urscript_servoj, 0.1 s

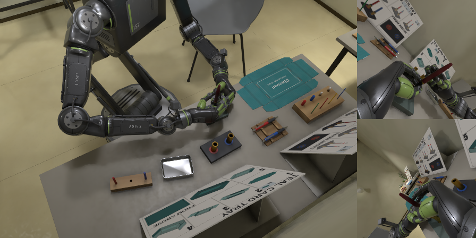R joints 46 52 -69 100 5 19 144, 485 -56 873, -14 99 0, 99 14 1, 16, tips 15 31 125, 24 62 125, 6 62 125, -10 41 59, -21 39 54. L joints 12 15 -29 97 84 -25 27, 484 -46 817, 0 -100 0, -100 0 0, 6, tips 15 -35 124, 24 -56 126, 6 -56 125, -10 -43 56, -22 -42 51. Torso joints 307. Base. Camera 714 -633 1640, -31 45 -84, 80 60 3
servoj([0.7968, 0.9006, -1.2088, 1.7415, 0.0883, 0.3234, 2.5194]) # right
rq_move(214) # right
set_thumb([0.015, 0.031, 0.125]) # right
set_index([0.024, 0.062, 0.125]) # right
set_middle([0.006, 0.062, 0.125]) # right
set_ring([-0.010, 0.041, 0.059]) # right
set_little([-0.021, 0.039, 0.054]) # right
servoj([0.2151, 0.2545, -0.5023, 1.6985, 1.4742, -0.4346, 0.4662]) # left
rq_move(239) # left
set_thumb([0.015, -0.035, 0.124]) # left
set_index([0.024, -0.056, 0.126]) # left
set_middle([0.006, -0.056, 0.125]) # left
set_ring([-0.010, -0.043, 0.056]) # left
set_little([-0.022, -0.042, 0.051]) # left
set_torso([0.307])
set_base([0.000, 0.000, 0.0000])

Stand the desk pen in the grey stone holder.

servoj([0.8024, 0.9029, -1.2116, 1.7372, 0.0887, 0.3284, 2.5233]) # right
rq_move(216) # right
set_thumb([0.015, 0.032, 0.125]) # right
set_index([0.023, 0.061, 0.125]) # right
set_middle([0.006, 0.061, 0.125]) # right
servoj([0.2150, 0.2543, -0.5023, 1.6984, 1.4747, -0.4346, 0.4653]) # left
rq_move(255) # left
set_thumb([0.015, -0.046, 0.121]) # left
set_index([0.023, -0.050, 0.124]) # left
set_middle([0.006, -0.051, 0.123]) # left
set_little([-0.021, -0.041, 0.052]) # left
set_base([0.000, 0.000, 0.0001])
